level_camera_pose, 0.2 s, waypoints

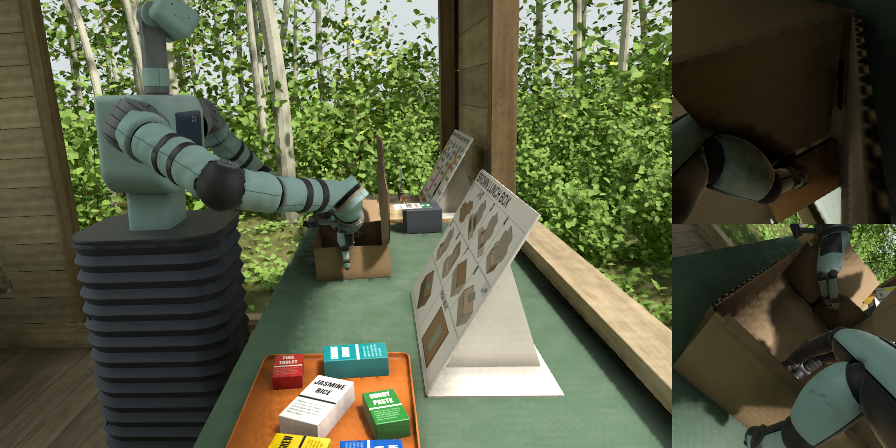R 4 390 1234, 0 100 2, 6 -2 100, 51, tips 13 8 104, 18 71 106, 3 72 105. L 42 387 1480, 86 49 11, -10 -5 99, 0, tips 14 -35 104, 18 -44 104, 6 -44 105. Base. Camera 434, -1 24 97, 100 6 0
R501598559500600502506498600051t500500500i500500500m500500500 L510597620586549511490495599000t500500500i500500500m500500500 B500500500

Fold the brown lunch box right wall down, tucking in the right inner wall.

R502600557499600491506509599051i500500499m500499500 L511598620587548511490495599000t507462474i497522487m498513492
